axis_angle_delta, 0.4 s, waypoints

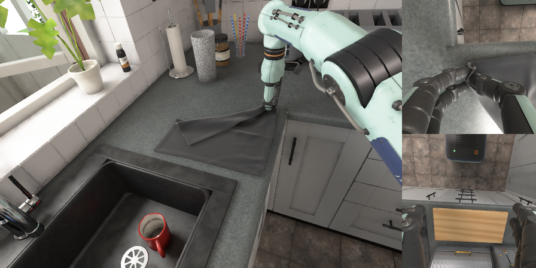R 527 65 1260, 0 0 -100, 0 100 0, 152, tips 0 -92 177, 15 90 178, -15 90 178. L 605 664 958, 0 0 -100, -100 -2 0, 0, tips 0 11 176, 15 -10 178, -15 -10 178. Camera -76 560 1449, 64 38 -67, 40 -91 -13

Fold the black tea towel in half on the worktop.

right position: 0.1 0.0 0.0
left position: 0.5 0.1 -0.2; rotation: 0.15 0.95 -0.28 0.1; thumb: 0.0 -1.0 -0.5; index: 0.0 0.8 -0.4; middle: 0.0 0.7 -0.4
